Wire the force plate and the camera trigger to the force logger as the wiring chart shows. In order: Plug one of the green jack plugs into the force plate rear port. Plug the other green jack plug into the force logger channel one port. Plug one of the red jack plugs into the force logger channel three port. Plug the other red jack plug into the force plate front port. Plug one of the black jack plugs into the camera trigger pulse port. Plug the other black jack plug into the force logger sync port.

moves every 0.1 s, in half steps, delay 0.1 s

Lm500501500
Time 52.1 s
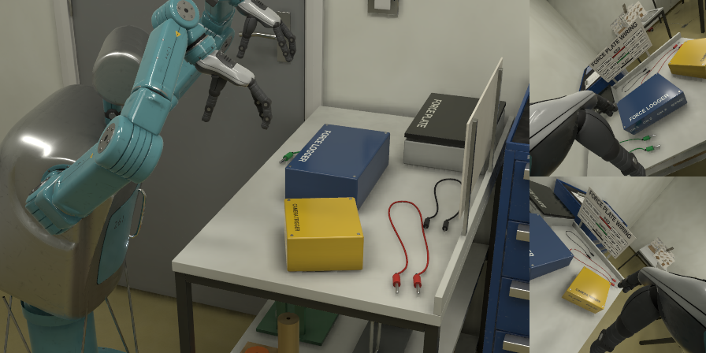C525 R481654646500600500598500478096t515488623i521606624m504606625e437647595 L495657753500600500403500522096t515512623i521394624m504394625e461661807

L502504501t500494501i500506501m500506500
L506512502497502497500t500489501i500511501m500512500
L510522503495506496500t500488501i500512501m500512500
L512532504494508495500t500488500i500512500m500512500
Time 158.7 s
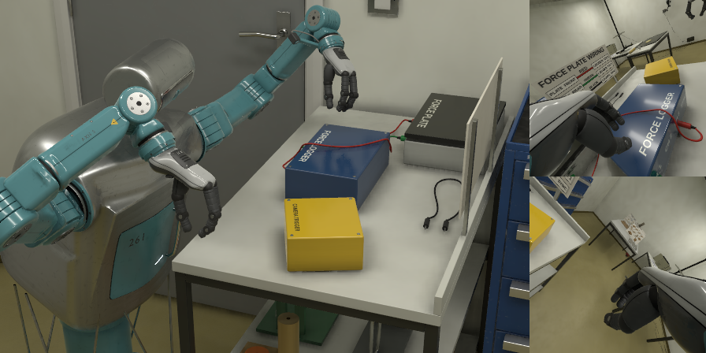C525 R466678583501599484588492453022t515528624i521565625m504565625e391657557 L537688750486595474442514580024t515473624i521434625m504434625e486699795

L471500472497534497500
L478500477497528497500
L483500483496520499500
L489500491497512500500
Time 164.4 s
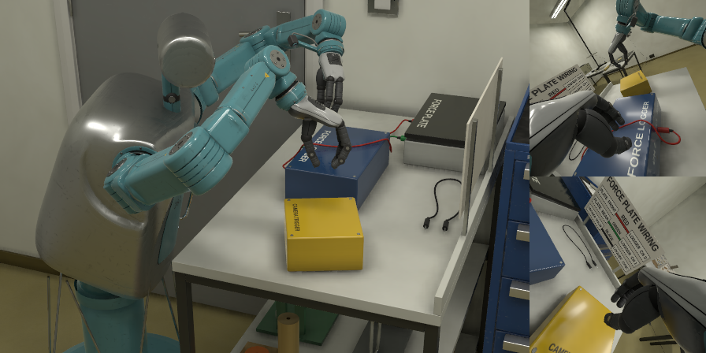C525 R527681654504599486599495489022t515528624i521565625m504565625e466655600 L530688742481595476468517593024t515473624i521434625m504434625e493675828

R565516525500508503500e540494540
R564518526502506501500e537494540
R564518526502506501500
R562518525502508501500
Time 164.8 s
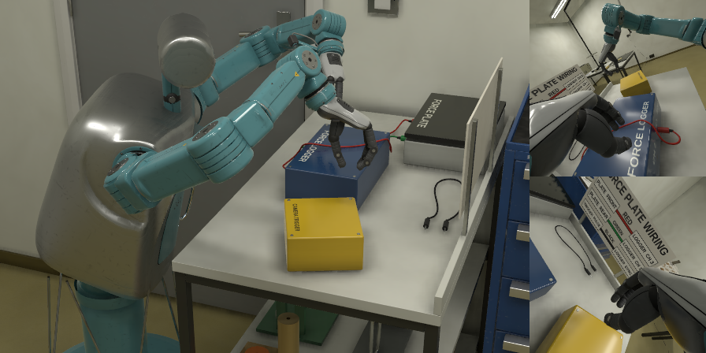C525 R540684660500599487599498484022t515528624i521565625m504565625e475654609 L530688742481595476468517593024t515473624i521434625m504434625e493675828

R565518525500508503500
R565518525500508503500
R564520523502508501500
R561522524502506501500
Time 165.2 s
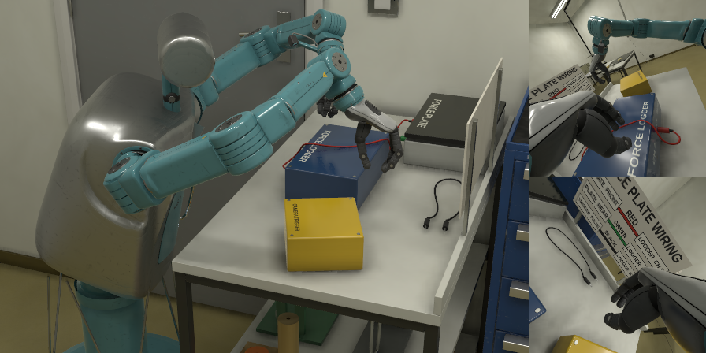C525 R555688665496599488597501478022t515528624i521565625m504565625e486656622 L530688742481595476468517593024t515473624i521434625m504434625e493675828

R561524524502506501500
R561528524500506500500
R558532521500506500500e530514558
R553540517502506501500
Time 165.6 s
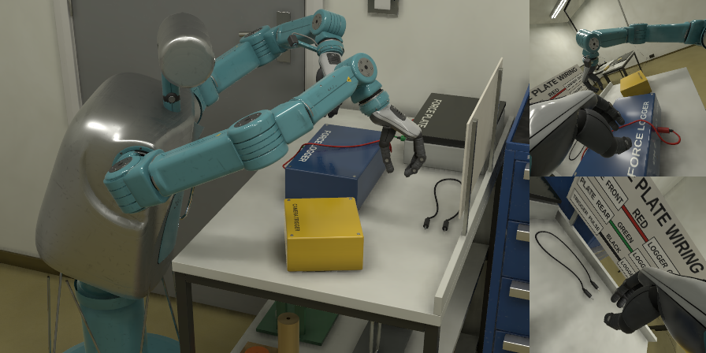C525 R566693670494599489596502474022t515528624i521565625m504565625e492659631 L530688742481595476468517593024t515473624i521434625m504434625e493675828

R550544515
R544552510500502500500
R536558506
R530564504
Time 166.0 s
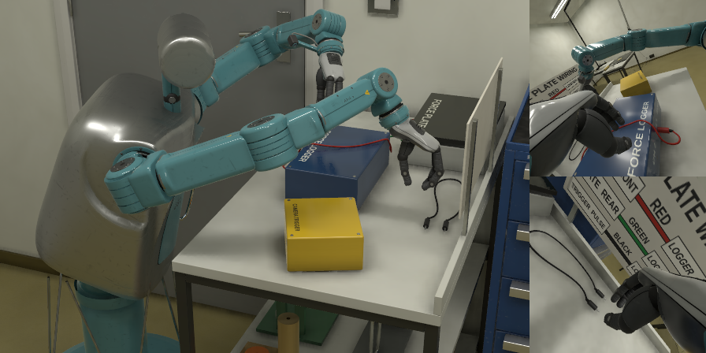C525 R576703672493599489596504471022t515528624i521565625m504565625e497664640 L530688742481595476468517593024t515473624i521434625m504434625e493676828

R526564503
R520552501
R516538500
R508520499
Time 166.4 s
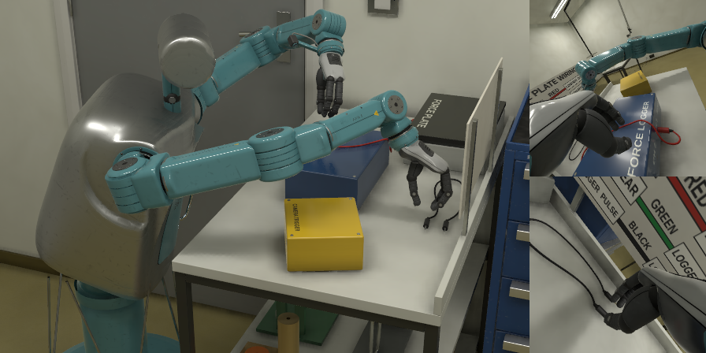C525 R581715673493599489596504471022t515528624i521565625m504565625e500672643 L530688742481595476468517593024t515473624i521434625m504434625e493676828

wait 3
R500500500
hold
hold
R500510500
R500518500
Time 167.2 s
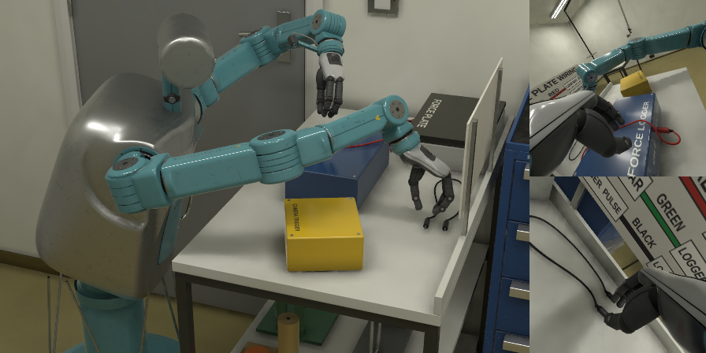C525 R582717673493599489596503471022t515528624i521565625m504565625e501673644 L530688742481595476468518593024t515473624i521434625m504434625e493676828

R500524500
R500524500e500504497
R498524499
R497522500
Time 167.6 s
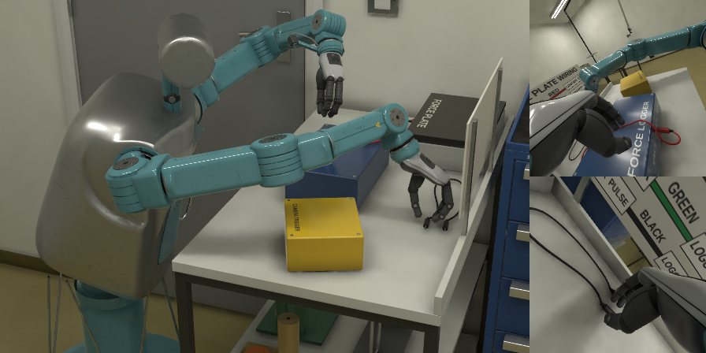C525 R582722673493599489596503471022t515528624i521565625m504565625e501675643 L530688742481595476468518593024t515473624i521434625m504434625e493675828

R498516499
hold
hold
hold
hold
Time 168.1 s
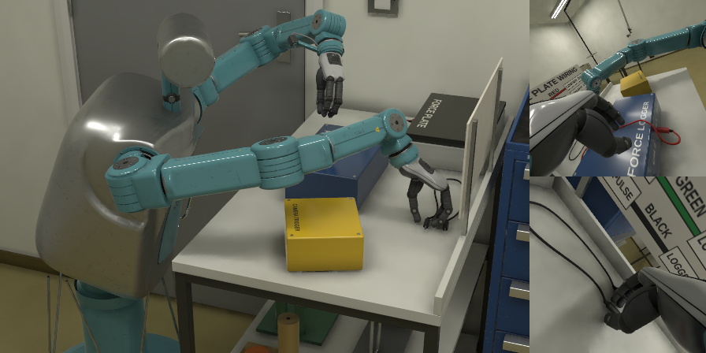C525 R582724672493599489596503471022t515528624i521565625m504565625e501676642 L530688742481595476468518593024t515473624i521434625m504434625e493675828

R502502504
R502502507
hold
hold
hold
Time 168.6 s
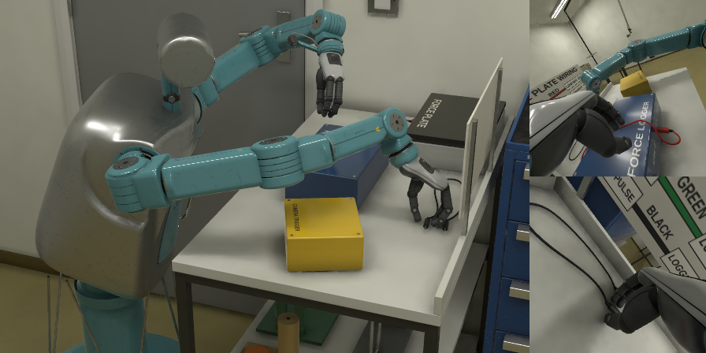C525 R582724673493599489596503471022t515528624i521565625m504565625e501676643 L530688742481595476468518593024t515473624i521434625m504434625e493675828

hold
Rt500503500i501498500m500497500
Rt500505500i500496500m500495500
Rm500495500
Rt500504500i500496500m500495500
Rt500504500i500496500m500495500
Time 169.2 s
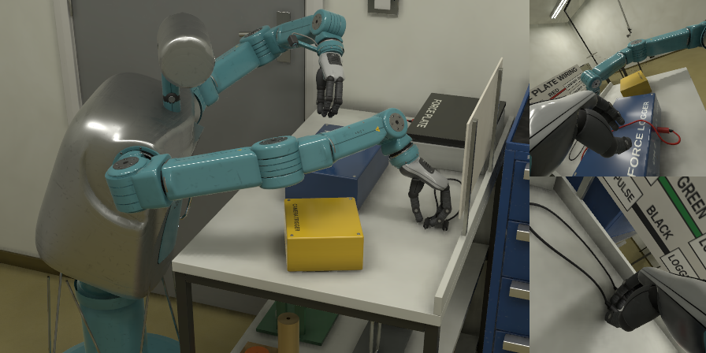C525 R582724673493599489596503471014t515532624i521562625m504561625e501676643 L530688742481595476468518593024t515473624i521434625m504434625e493675828

Rt500504500i500496500m500495500
Rt500504500i500496500m500497500
Rt500504499i500498499m500498499
Rt501515495i500492497m500495497
